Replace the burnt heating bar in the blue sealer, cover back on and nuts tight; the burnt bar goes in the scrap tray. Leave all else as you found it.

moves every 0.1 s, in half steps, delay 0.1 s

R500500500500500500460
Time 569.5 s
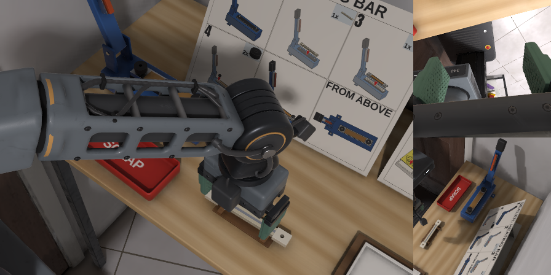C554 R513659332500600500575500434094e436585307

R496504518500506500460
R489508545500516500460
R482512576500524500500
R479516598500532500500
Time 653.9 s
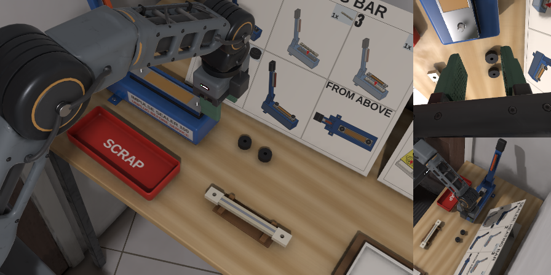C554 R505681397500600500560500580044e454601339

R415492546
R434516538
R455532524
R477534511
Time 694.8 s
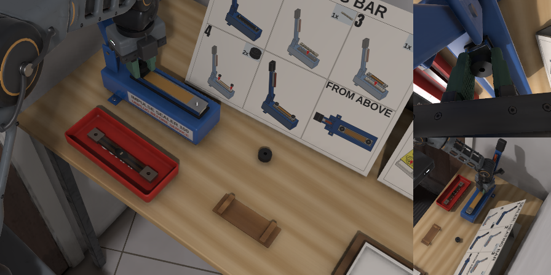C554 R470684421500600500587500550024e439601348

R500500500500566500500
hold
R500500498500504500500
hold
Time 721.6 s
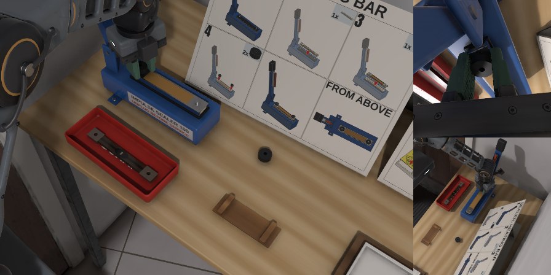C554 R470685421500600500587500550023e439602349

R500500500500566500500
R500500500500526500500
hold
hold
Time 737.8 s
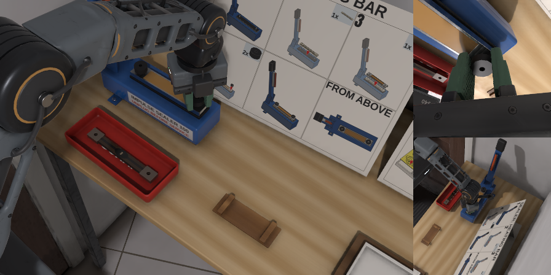C554 R497684400500600500599500517024e449599339

R500504500500606500500
R500504500500606502500
R500504498500608502500
R500504498502608500500
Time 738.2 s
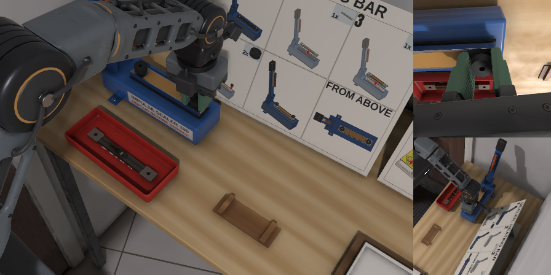C554 R497684400500600500582500443024e449599339

R500504498502606500500
R500504498500606502500
R500504500500606502500
R500504500500608500500
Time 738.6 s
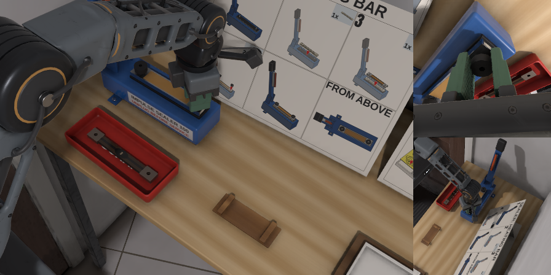C554 R497684400500600500520500402024e449599339

R500504500500606500500
R500504498502606500500
R500504498502606500500
R500504498500608502500
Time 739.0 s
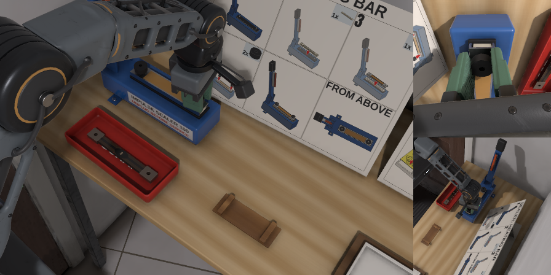C554 R497684400500600500446500416024e449599339

R500504498500600502500
R500504500500564500500
R500504500500526500500
hold
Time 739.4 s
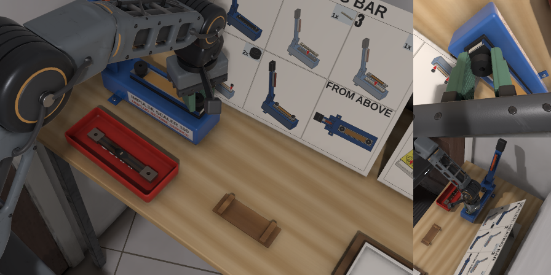C554 R497684400500600500409500458024e449599339

hold
R500500500
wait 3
R500502500500502500514
R500504500500496500507
R500504500500456500500
R500504500500412500500
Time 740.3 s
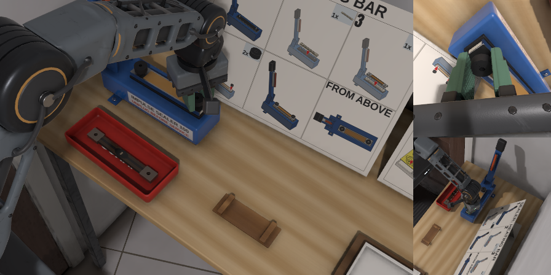C554 R497684400500600500409500458026e449599339

R500500500500390500500
R500500500500386500500
R500500500500386500500
R500500498500386500500
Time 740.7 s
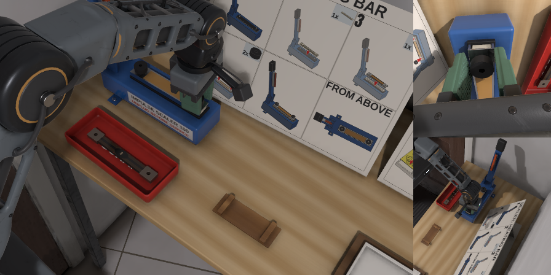C554 R497684400500600500459500409031e449599339

R500498500500384500500
R500498500500384498500
R500500500500386498500
R500500500498386500500
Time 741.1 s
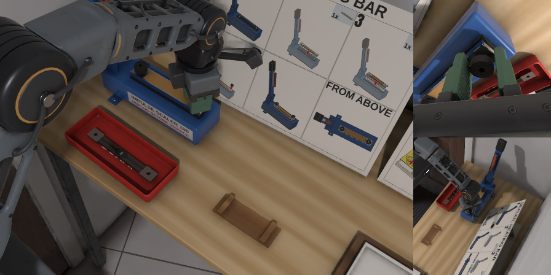C554 R497684400500600500541500409031e449599339

R502500500498386500500
R500500500500384500500
R500500500500384500500
R500498500500386500500
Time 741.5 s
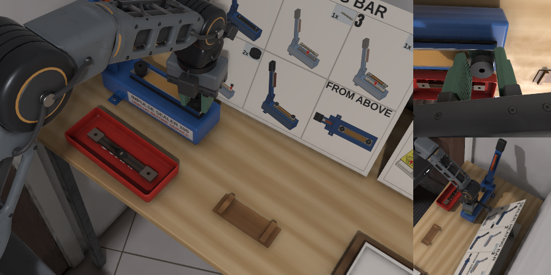C554 R497684400500600500595500469031e449599339

R500500500500386500500
R500500500500386498500
R500500500500386498500
R500498500500384500500
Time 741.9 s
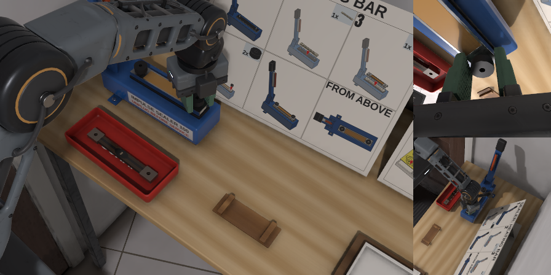C554 R497684400500600500587500550031e449599339

R500500500500384500500
R500500500500386498500
R500500500500386498500
R500498500498392500488
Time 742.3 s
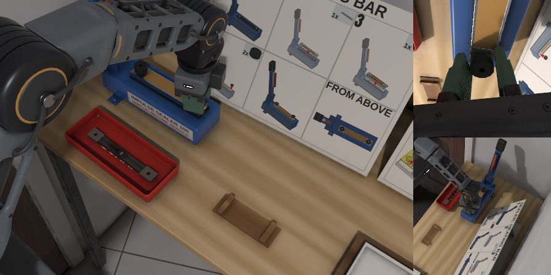C554 R497684400500600501521499598031e449599339

R500500500498430500500
R500500500500478500500
R500500498502540500500
R500500500500588500500
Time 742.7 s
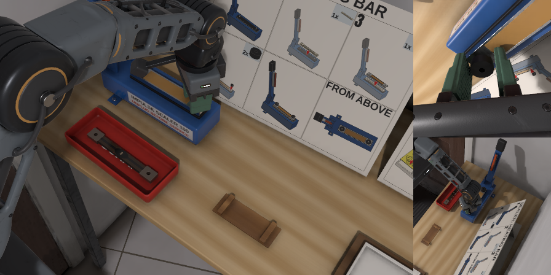C554 R497684400500600500470500596030e449599339

R500500500500610500500
R500500500500614500500
R500500500500616500494
R500500500502616500500
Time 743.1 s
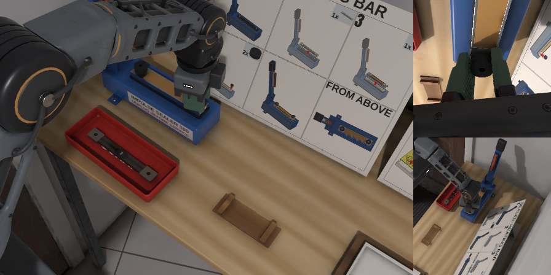C554 R497684400500600500540500591024e449599339

R500500500502614500500
R500500500502614500500
R500500500500614502500
R500500500500616502500
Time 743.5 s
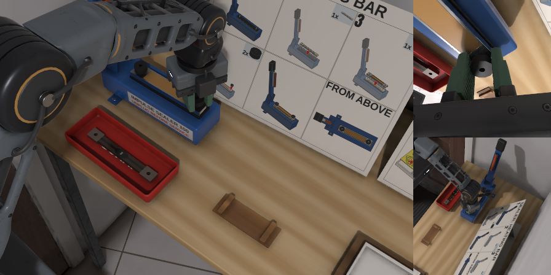C554 R497684400500600500595499531024e449599339

R500500498502616500500
R500502498502614500500
R500502500500614500500
R500502500500616502500
